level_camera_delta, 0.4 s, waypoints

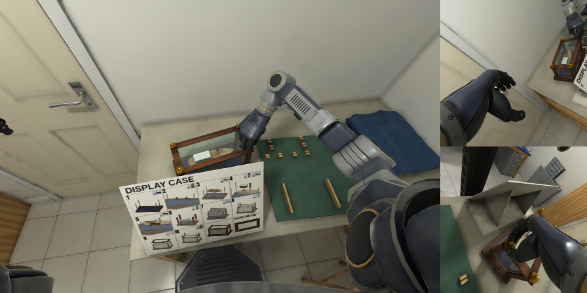R 116 594 397, 0 100 0, -73 0 -69, 15, tips 15 31 124, 23 62 125, 7 61 125, -10 40 66, -22 39 59. L -457 318 209, 8 98 19, -36 21 -91, 66, tips 15 -6 125, 21 -87 125, 4 -87 125, -12 -88 122, -27 -89 109. Base. Head -9 56. Camera 1577, 0 84 55, 100 0 0

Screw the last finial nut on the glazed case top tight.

R500509498500564499485t502512497i499492498m500494499r500500497l501500498 L500500499t500500500i500500500m500500500r500500500l500499500 B500500500
